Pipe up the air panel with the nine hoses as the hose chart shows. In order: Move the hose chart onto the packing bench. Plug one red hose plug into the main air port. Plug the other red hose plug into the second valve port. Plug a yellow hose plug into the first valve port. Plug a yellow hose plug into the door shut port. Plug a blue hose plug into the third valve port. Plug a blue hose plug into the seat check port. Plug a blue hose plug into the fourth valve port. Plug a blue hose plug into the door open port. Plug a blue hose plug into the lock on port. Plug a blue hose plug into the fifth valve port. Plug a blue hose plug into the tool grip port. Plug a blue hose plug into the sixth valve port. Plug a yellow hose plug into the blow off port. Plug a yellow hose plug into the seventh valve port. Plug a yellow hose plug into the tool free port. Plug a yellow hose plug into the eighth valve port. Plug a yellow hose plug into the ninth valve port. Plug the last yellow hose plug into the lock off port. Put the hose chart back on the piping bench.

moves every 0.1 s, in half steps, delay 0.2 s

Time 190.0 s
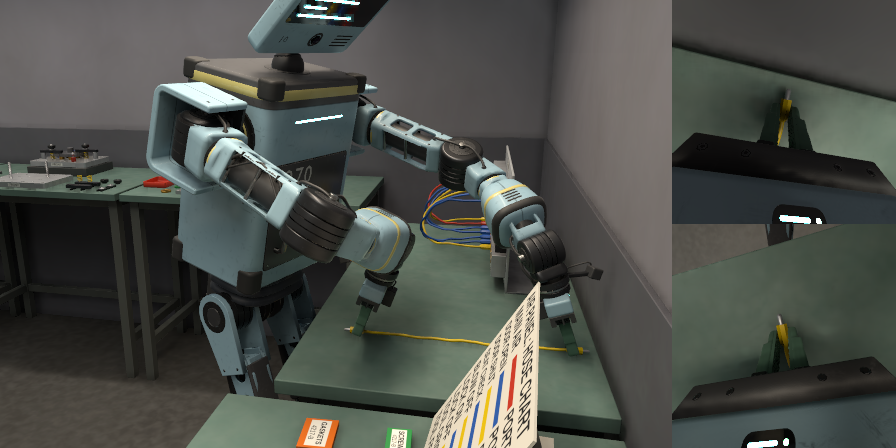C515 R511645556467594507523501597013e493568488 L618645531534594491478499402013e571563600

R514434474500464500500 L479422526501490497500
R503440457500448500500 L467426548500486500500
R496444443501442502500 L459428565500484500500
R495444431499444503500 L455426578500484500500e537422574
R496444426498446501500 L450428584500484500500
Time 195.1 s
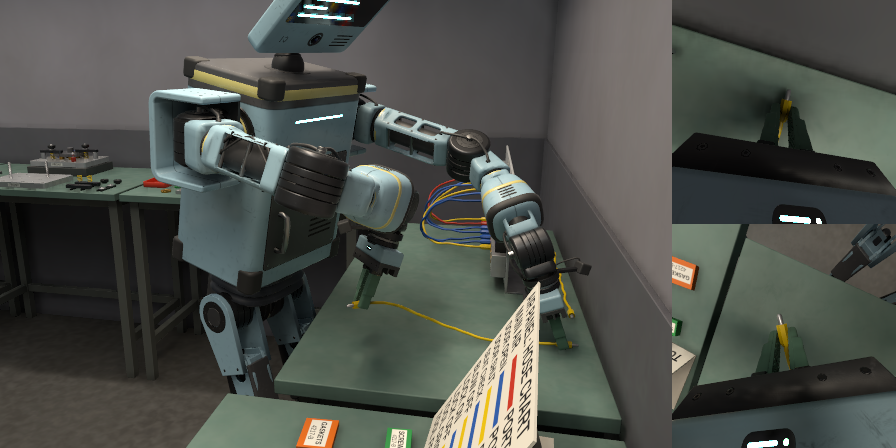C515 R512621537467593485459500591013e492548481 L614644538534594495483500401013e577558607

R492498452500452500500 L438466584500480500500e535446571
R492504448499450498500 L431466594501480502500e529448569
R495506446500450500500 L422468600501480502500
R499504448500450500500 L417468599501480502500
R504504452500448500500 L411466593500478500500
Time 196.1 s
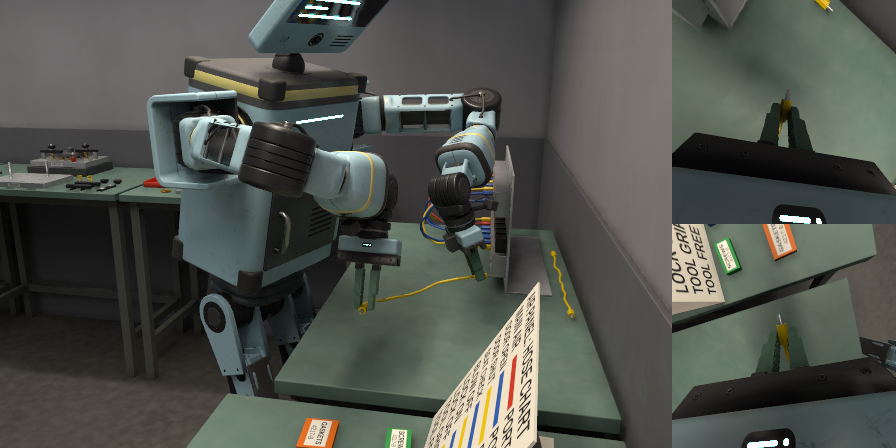C515 R513615515492594466403500523013e479538471 L577622580534594505518499402013e589537638

R491502501500486500500 L442474536
R496500501500496500500 L472486516
hold
hold
L500500500
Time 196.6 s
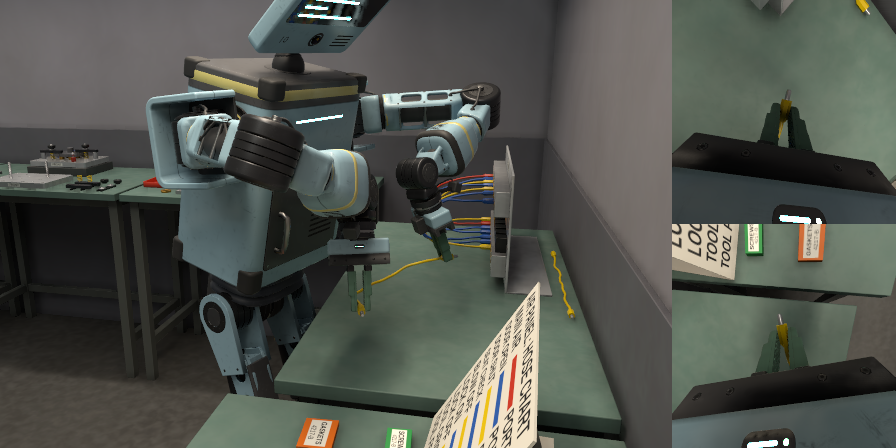C515 R511616514503594465400500492013e475536469 L562615590533594510530500405013e589534638

hold
B500501504
B499505516
B497510533
L502502503498500501500 B495515549
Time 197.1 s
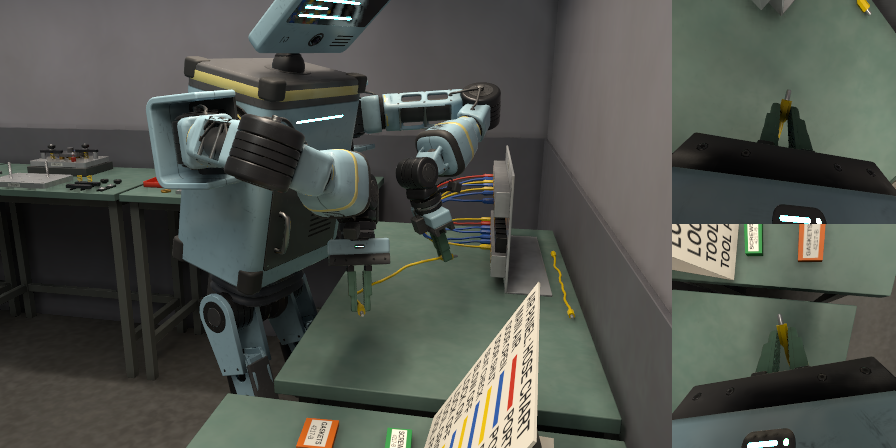C515 R512616514503594466400500492013e476536470 L562615590533594511531500405013e589534638

B494519560
B493521566
B493521566
B493519561
B494516553
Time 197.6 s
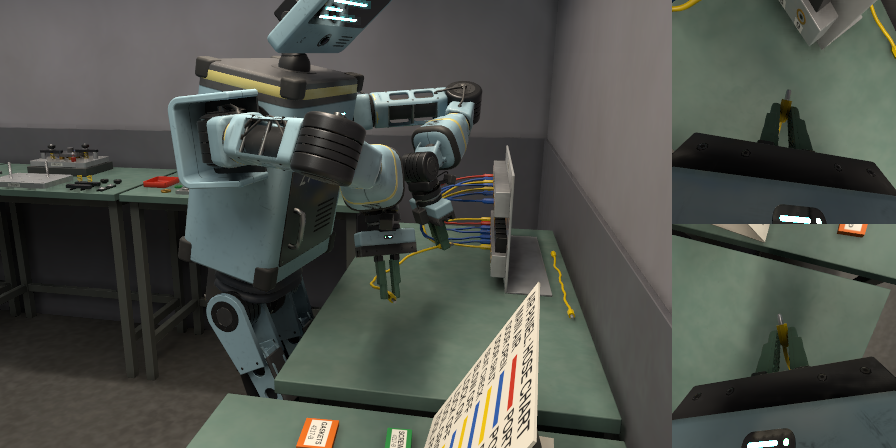C515 R529616532509594467403500474013e501536482 L565616616530594516548500412013e582534669

B496512540
B498507522
hold
hold
L500498498
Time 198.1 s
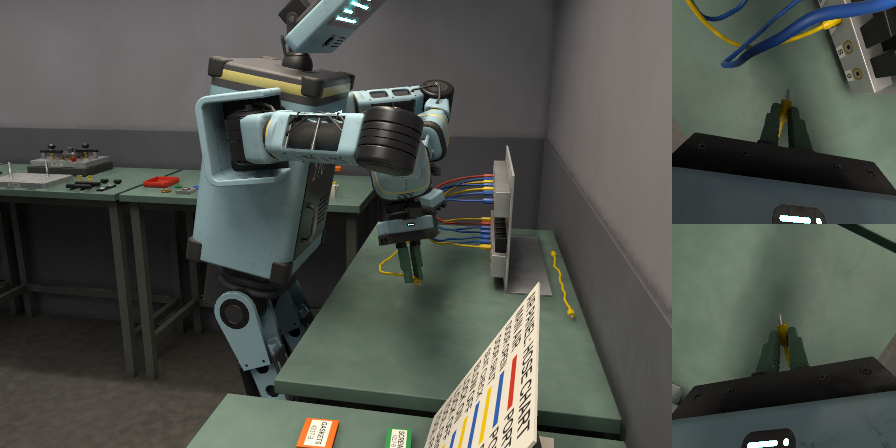C515 R541615552514594468409500458013e523536497 L562616641527594521562499421013e570534695

hold
R500500502
hold
hold
hold
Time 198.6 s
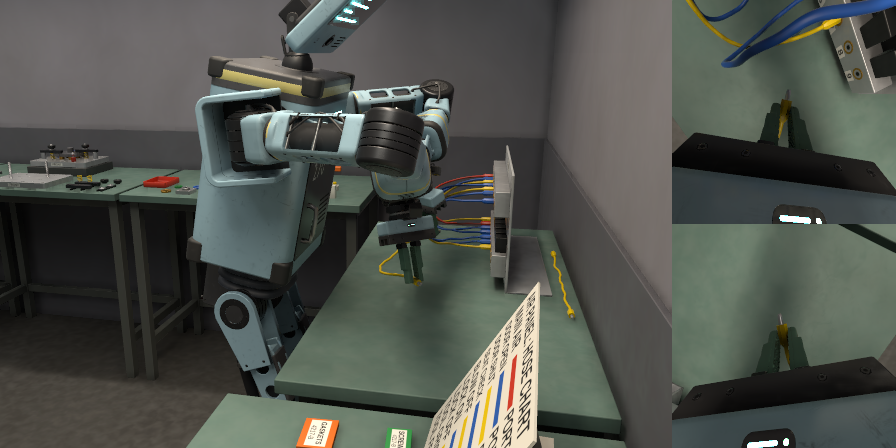C515 R541616551514594469409500458013e522536497 L562615640527594521562500421013e570534695

R510502524 L500464502
R522504550500496500500 L501424506495500505500
R531504573500472500500 L499396506483500523500
R539506588503448495500 L498392509472504537500
R547504604514440482500 L509412531473522533500
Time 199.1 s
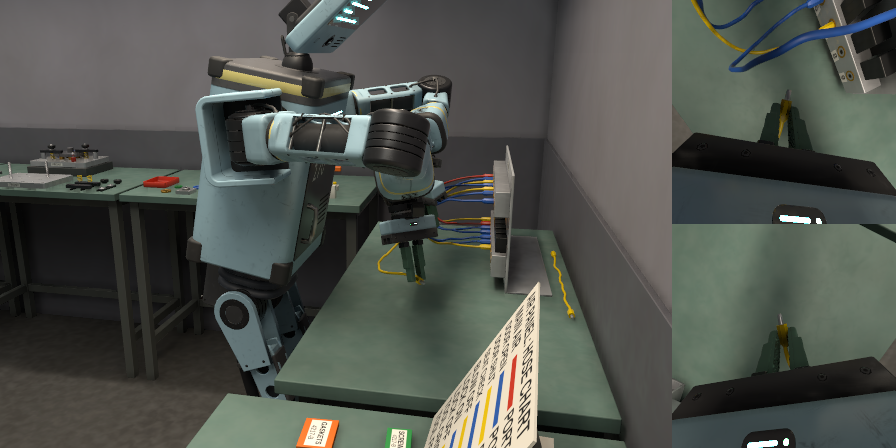C515 R543616556515594469410500457013e526537502 L562608641526594520562499421013e568529699

R552504617528444471500e520512534 L522446559479540517500
R554504627536452469500e517522529 L530470577486550501500
R553502631538458471500e515534527 L533478583488552491500
R552498634541462474500e512542526 L531468571488550482500
R550496634544464476500e508548525 L525452554488548476500
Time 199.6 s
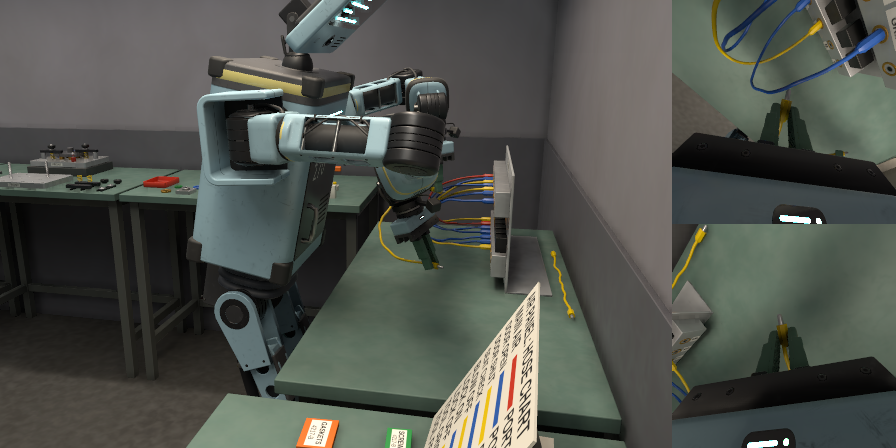C515 R556618584540591497441523422013e534540514 L565588652508600496540493409013e551526729

R551498632546466479500e503558524 L521444536485550473500
R553502621547468481500e498566519 L522448524482548473500
R559520593544474486500e493572514 L535482508482538477500
R563536561537482489500 L550518495486528483500
R559540534521490495500 L551536488492514492500
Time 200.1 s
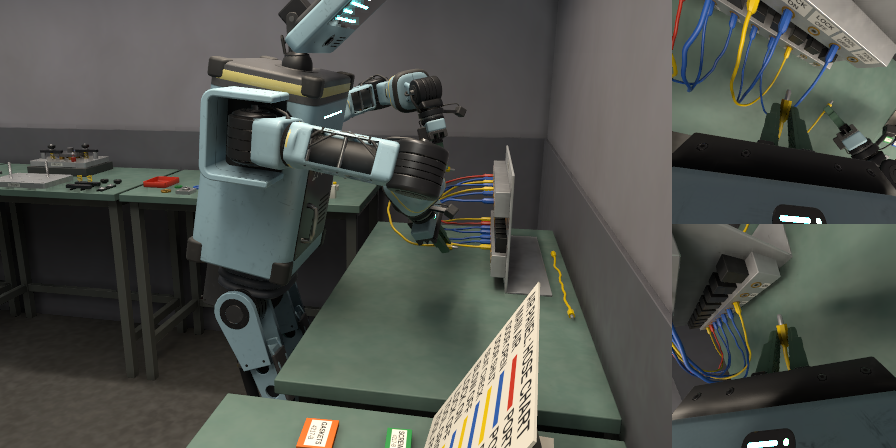C515 R570618620551573545476562426013e537554522 L572576665524594475492476403013e529533748

R547534516 L540532489497504497500
R526518506 L521520495
R507508503
hold
hold
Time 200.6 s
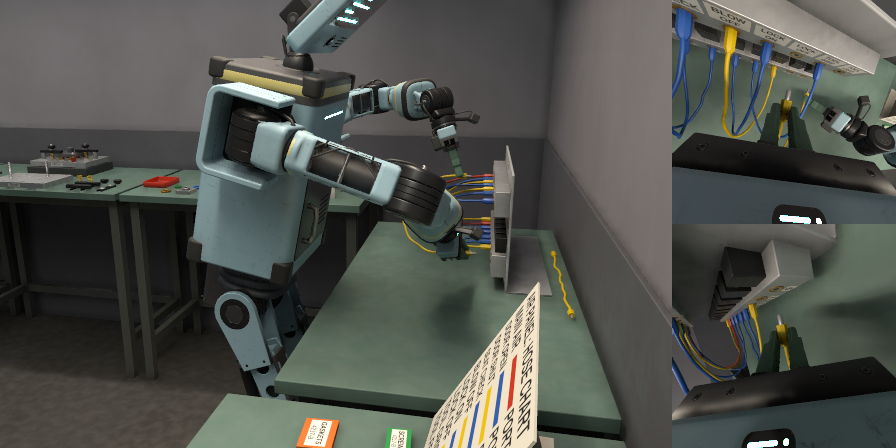C515 R583626630550562561485575436013e536564527 L583582663527590465478471407013e529535748

hold
hold
R500500498
R500502498
hold
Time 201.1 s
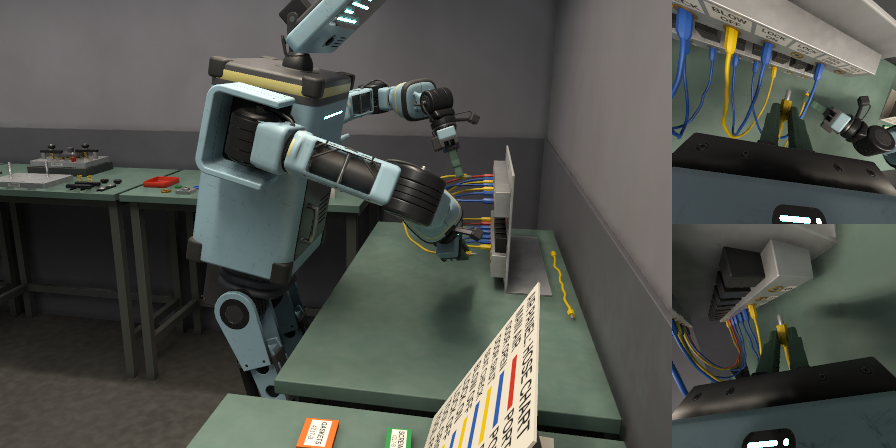C515 R583626630550562561485575436013e536564527 L583582663528590465478471407013e529535748

hold
hold
R512504524
R523510548
R530514557
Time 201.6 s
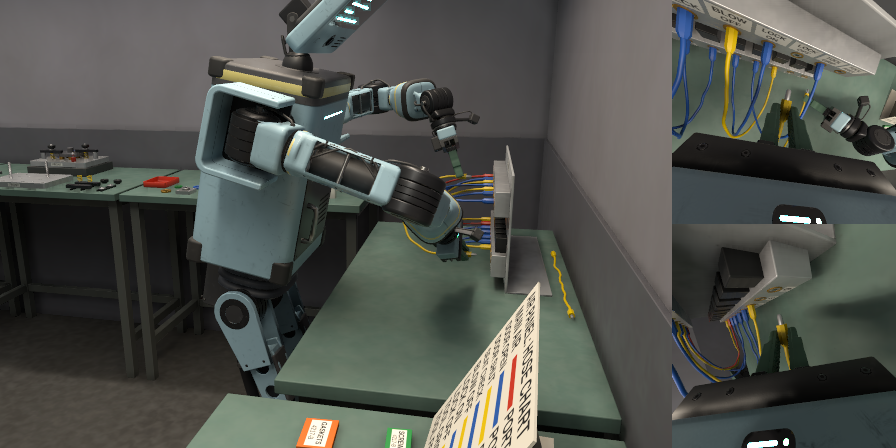C515 R583626629550562561485575436013e536565527 L583582663528590465478471407013e529535748

R529512553
R526508541
R524506525
R523504509
R524502498
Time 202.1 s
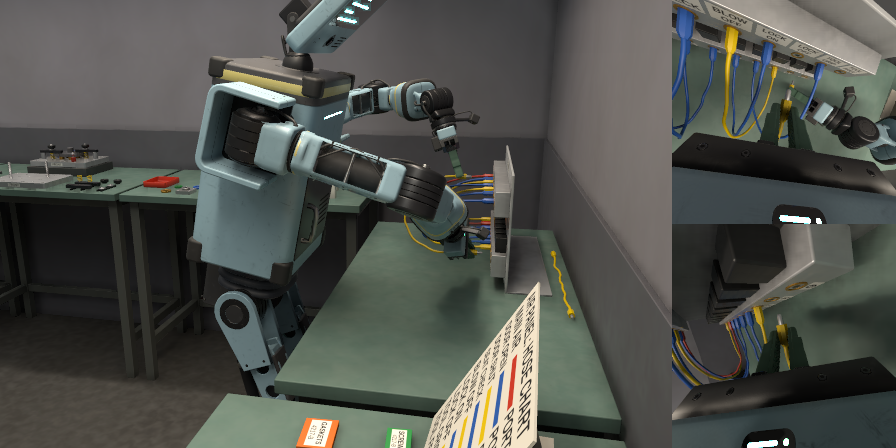C515 R590629643550562561485575436013e539566541 L583582663528590466478471407013e529535748

R525500494
R523498495
R516500496
hold
hold
